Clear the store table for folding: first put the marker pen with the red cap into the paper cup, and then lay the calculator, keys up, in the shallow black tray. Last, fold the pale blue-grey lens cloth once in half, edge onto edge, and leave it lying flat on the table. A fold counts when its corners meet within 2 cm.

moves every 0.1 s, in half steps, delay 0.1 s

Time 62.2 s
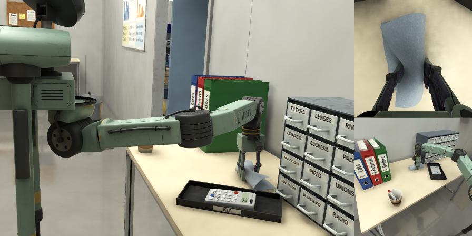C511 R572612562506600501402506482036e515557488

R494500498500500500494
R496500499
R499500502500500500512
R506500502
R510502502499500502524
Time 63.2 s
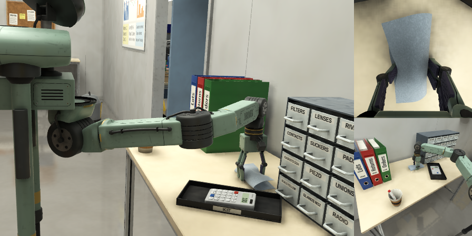C511 R575613563505600501402505482069e516557491

R513502502501500498523
R512504501
R510504502500500500520
R508498503
R503490502500500500514
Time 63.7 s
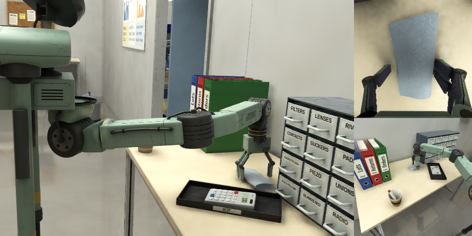C511 R578613564505600501402505482105e517558494

R503474500
R500464500
R500476500
R500492500
hold
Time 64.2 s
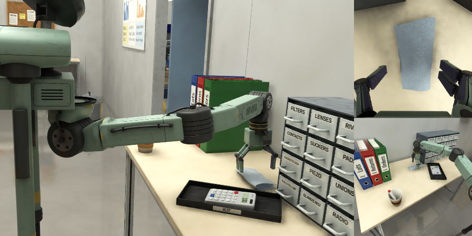C511 R578608564505600501402505482112e516555495

hold
R494488501500500500508
R484476501
R472456502
R461438504
R452424506
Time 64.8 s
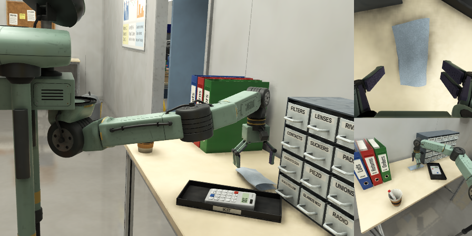C511 R574601564506600501402506482120e515550493

R451422504
R451424504
R455432505
R469450503
R482468502
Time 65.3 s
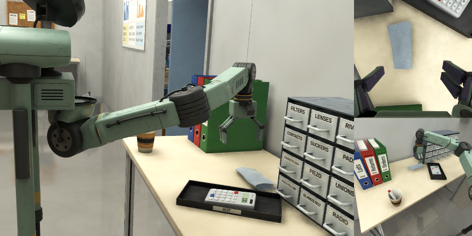C511 R561581566506600501402506482120e511540490

R492486501
hold
hold
R500500500
hold
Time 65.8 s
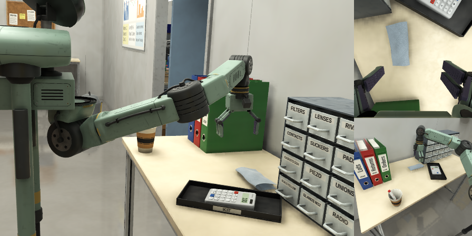C511 R559578566505600501402505482120e511539490

hold
hold
hold
hold
hold
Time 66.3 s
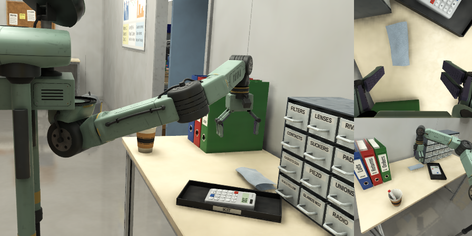C511 R559578566505600501402505482120e511539490

done
